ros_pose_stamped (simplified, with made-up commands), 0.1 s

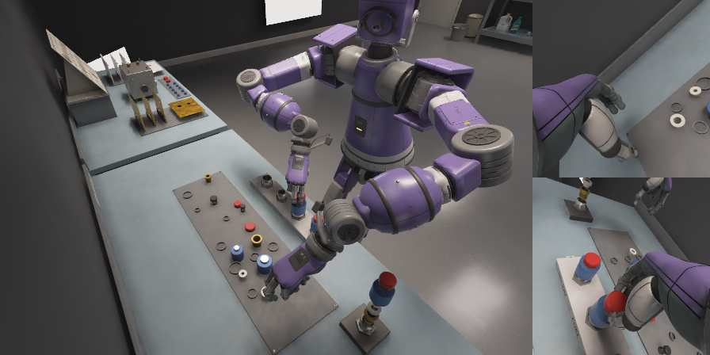R 351 53 122, -1 0 -100, 77 64 -1, 32, tips 16 23 124, 24 70 125, 7 70 125, -10 43 56. L 591 310 163, 0 0 -100, -99 17 0, 62, tips 15 -8 125, 23 -85 125, 6 -85 125, -10 -41 65. Base. Camera 814 573 789, -41 -64 -65, -83 55 -2
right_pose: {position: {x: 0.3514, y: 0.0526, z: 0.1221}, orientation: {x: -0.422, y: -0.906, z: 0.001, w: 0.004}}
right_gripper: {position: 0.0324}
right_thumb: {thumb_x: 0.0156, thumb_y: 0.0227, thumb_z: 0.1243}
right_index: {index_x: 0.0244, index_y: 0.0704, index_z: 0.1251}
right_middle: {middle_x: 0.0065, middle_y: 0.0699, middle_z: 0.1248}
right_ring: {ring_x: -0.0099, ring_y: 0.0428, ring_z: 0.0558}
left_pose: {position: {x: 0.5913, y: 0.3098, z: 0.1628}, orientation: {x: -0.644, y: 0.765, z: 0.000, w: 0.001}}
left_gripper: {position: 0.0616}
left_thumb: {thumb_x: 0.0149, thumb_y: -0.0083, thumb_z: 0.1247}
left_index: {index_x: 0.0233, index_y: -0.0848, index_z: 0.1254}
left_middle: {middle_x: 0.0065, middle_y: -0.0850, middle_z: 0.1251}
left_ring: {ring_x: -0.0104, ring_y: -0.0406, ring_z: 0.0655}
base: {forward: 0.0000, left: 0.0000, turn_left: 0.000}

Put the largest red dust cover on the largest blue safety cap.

right_pose: {position: {x: 0.3526, y: 0.0517, z: 0.1142}, orientation: {x: -0.422, y: -0.906, z: 0.001, w: 0.004}}
right_gripper: {position: 0.0180}
right_thumb: {thumb_x: 0.0172, thumb_y: 0.0459, thumb_z: 0.1182}
right_index: {index_x: 0.0226, index_y: 0.0588, index_z: 0.1222}
right_middle: {middle_x: 0.0062, middle_y: 0.0586, middle_z: 0.1211}
right_ring: {ring_x: -0.0099, ring_y: 0.0424, ring_z: 0.0560}
left_pose: {position: {x: 0.5913, y: 0.3097, z: 0.1628}, orientation: {x: -0.644, y: 0.765, z: 0.000, w: 0.001}}
left_gripper: {position: 0.0619}
left_thumb: {thumb_x: 0.0148, thumb_y: -0.0083, thumb_z: 0.1247}
left_index: {index_x: 0.0233, index_y: -0.0846, index_z: 0.1254}
left_middle: {middle_x: 0.0058, middle_y: -0.0852, middle_z: 0.1251}
left_ring: {ring_x: -0.0097, ring_y: -0.0410, ring_z: 0.0653}
base: {forward: -0.0001, left: 0.0000, turn_left: 0.000}
